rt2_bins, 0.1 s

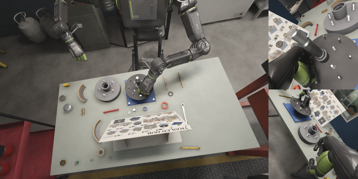R 321 -401 1014, 1 -1 -100, 77 64 0, 15, tips 17 26 106, 17 68 108, 6 44 74, -10 40 66, -21 39 60. L 500 18 920, -2 -1 -100, -76 65 1, 2, tips 18 -34 106, 19 -58 107, 6 -43 71, -10 -41 63, -21 -40 57. Base. Camera 857 77 1761, -39 -14 -91, -9 99 -11

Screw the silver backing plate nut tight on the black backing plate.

0 128 128 128 128 128 128 217 128 128 128 128 128 128 128 128 128 128 128 128 128 128 128 128 127 128 128 129 93 255 128 129 129 128 127 129 128 128 126 128 128 127 127 128 128 128 128 128
